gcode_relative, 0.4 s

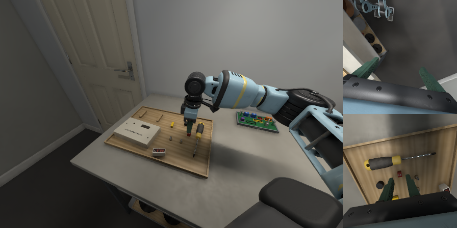R 528 -278 64, 0 0 -100, -75 66 0, 32. L 362 353 209, 0 0 -100, 0 100 0, 110. Base. Head -25 36. Camera 211 -37 422, 73 -34 -59, -42 -91 0

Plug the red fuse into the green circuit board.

T1 G91 G1 X-0.1 Y0.4 Z-11.1 A0.0 B0.0 C-1.0 S23.7
